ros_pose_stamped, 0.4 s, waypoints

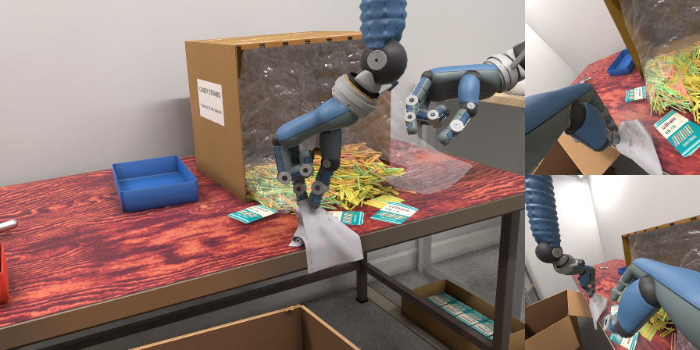R 513 55 202, -31 67 -67, 75 61 26, 24, tips 27 40 198, 28 110 200, 11 70 120, -19 65 106. L 528 359 105, 1 6 -100, -72 -69 -5, 0, tips 27 -59 199, 31 -85 201, 11 -71 104, -19 -68 92. Camera -400 870 473, 87 -39 -29, -42 -90 -6
right_pose: {position: {x: 0.5130, y: 0.0545, z: 0.2023}, orientation: {x: -0.347, y: -0.846, z: -0.276, w: 0.296}}
right_gripper: {position: 0.0243}
right_thumb: {thumb_x: 0.0269, thumb_y: 0.0395, thumb_z: 0.1977}
right_index: {index_x: 0.0276, index_y: 0.1097, index_z: 0.2001}
right_middle: {middle_x: 0.0109, middle_y: 0.0699, middle_z: 0.1200}
right_ring: {ring_x: -0.0185, ring_y: 0.0650, ring_z: 0.1062}
left_pose: {position: {x: 0.5279, y: 0.3588, z: 0.1052}, orientation: {x: -0.920, y: 0.390, z: 0.006, w: 0.031}}
left_gripper: {position: 0.0000}
left_thumb: {thumb_x: 0.0265, thumb_y: -0.0595, thumb_z: 0.1989}
left_index: {index_x: 0.0307, index_y: -0.0855, index_z: 0.2009}
left_middle: {middle_x: 0.0107, middle_y: -0.0715, middle_z: 0.1041}
left_ring: {ring_x: -0.0187, ring_y: -0.0679, ring_z: 0.0924}

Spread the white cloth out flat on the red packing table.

right_pose: {position: {x: 0.5160, y: 0.0718, z: 0.1966}, orientation: {x: -0.347, y: -0.843, z: -0.279, w: 0.301}}
right_gripper: {position: 0.0248}
right_thumb: {thumb_x: 0.0268, thumb_y: 0.0395, thumb_z: 0.1977}
right_index: {index_x: 0.0272, index_y: 0.1102, index_z: 0.2001}
right_middle: {middle_x: 0.0109, middle_y: 0.0698, middle_z: 0.1200}
right_ring: {ring_x: -0.0185, ring_y: 0.0650, ring_z: 0.1063}
left_pose: {position: {x: 0.5279, y: 0.3628, z: 0.1448}, orientation: {x: -0.842, y: 0.536, z: 0.012, w: 0.057}}
left_thumb: {thumb_x: 0.0269, thumb_y: -0.0686, thumb_z: 0.1964}
left_index: {index_x: 0.0321, index_y: -0.0762, index_z: 0.1981}
left_middle: {middle_x: 0.0108, middle_y: -0.0710, middle_z: 0.1044}
left_ring: {ring_x: -0.0186, ring_y: -0.0679, ring_z: 0.0930}
